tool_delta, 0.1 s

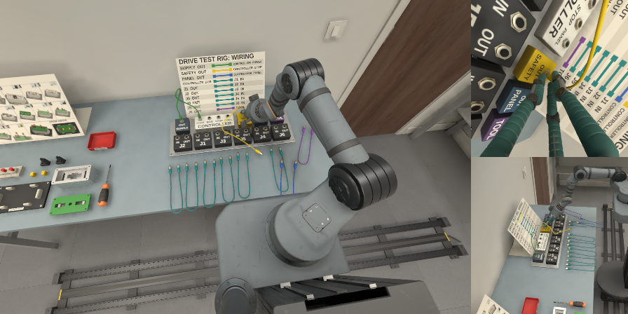R 49 830 695, -31 76 57, -94 -33 -8, 17. Base. Head -8 62. Camera 903, 0 88 47, 100 0 0

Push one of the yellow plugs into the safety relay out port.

R502500503500500500483 E499500
